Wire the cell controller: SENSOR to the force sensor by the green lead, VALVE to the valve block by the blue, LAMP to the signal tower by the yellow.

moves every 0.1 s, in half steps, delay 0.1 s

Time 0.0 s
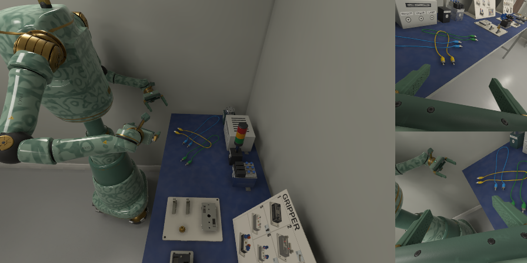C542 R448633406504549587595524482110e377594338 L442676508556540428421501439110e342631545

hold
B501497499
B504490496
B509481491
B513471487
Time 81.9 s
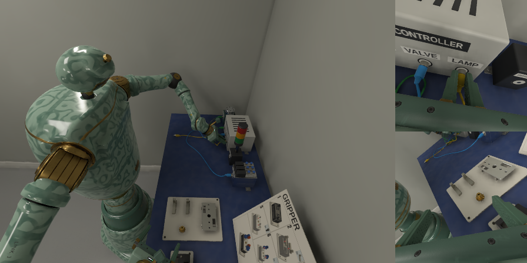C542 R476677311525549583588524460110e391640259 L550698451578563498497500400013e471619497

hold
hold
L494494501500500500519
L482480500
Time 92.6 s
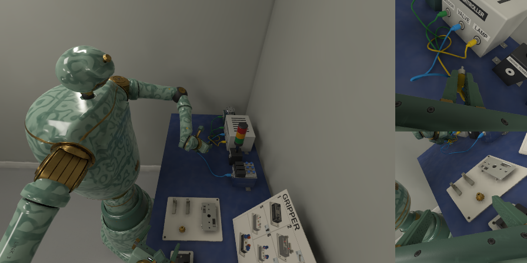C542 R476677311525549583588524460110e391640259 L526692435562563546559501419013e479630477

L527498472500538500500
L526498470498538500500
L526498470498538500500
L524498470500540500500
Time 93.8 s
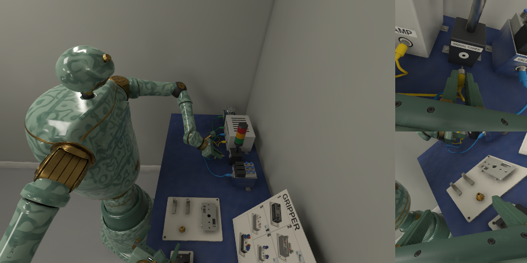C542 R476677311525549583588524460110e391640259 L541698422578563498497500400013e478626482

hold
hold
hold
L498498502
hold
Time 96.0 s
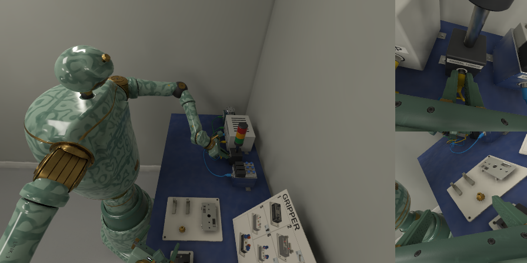C542 R476677311525549583588524460110e391640259 L550698422577564498497500400013e481624478

hold
hold
L496496499500502498517
hold
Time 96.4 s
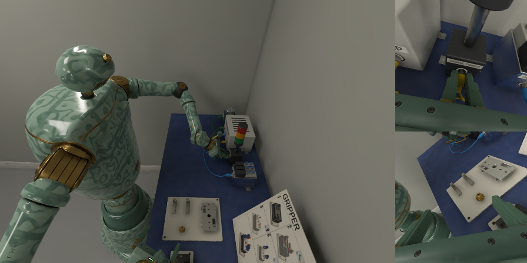C542 R476677311525549583588524460110e391640259 L550698422577563499498500400013e480624478

hold
hold
hold
hold
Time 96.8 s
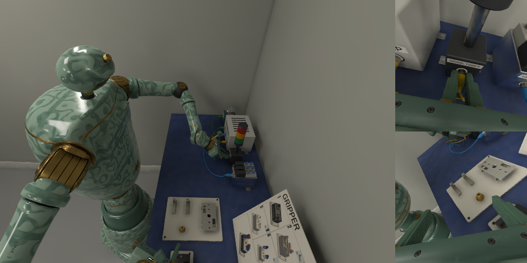C542 R476677311525549583588524460110e391640259 L549698422578563498497500400031e480624478

hold
L500500502
L494494501500500500519
L482482502
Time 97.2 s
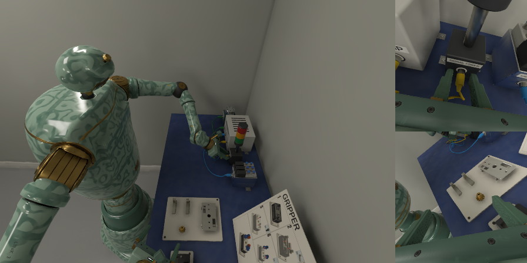C542 R476677311525549583588524460110e391640259 L549697422578563498497500400049e480624479

L465462507500498500500
L451444521500496500500
L444434534500494498500
L443430549499492496500
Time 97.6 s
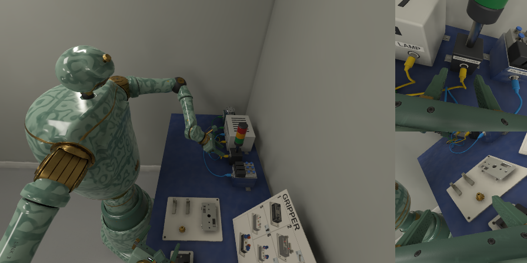C542 R476677311525549583588524460110e391640259 L539686426578562500499500400049e477618488

L445430559499492496500e464460563
L446430563502492498500
L446430563502490498500
L448432562501490496500
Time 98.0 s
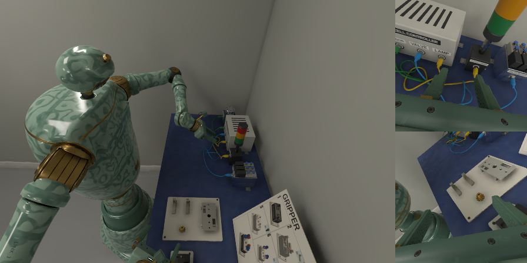C542 R476677311525549583588524460110e391640259 L527671439580560504505500400049e468610502

L448432562499490496500
L447432560500490498500
L454442553502492498500
L467458538502494498500
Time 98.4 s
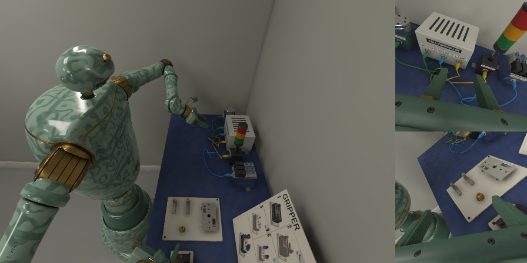C542 R476677311525549583588524460110e391640259 L517658450581558508511499401049e457606511

L482476522
L494490509
L498498502500498500500
hold
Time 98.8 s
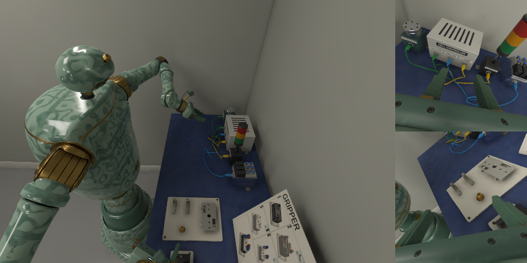C542 R476677311525549583588524460110e391640259 L514654454581558510513500401049e450604516

hold
hold
hold
hold
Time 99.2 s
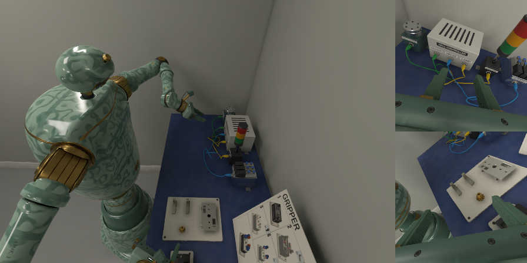C542 R476677311525549583588524460110e391640259 L514654454581558511513500401049e451604516

hold
hold
hold
hold
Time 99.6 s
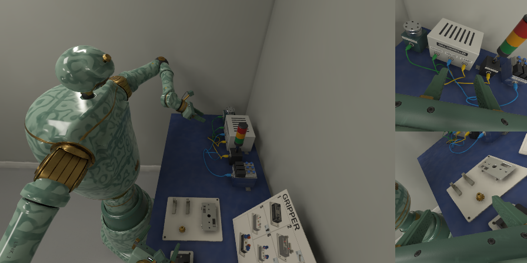C542 R476677311525549583588524460110e391640259 L514654454581558511513500401049e451604516

done
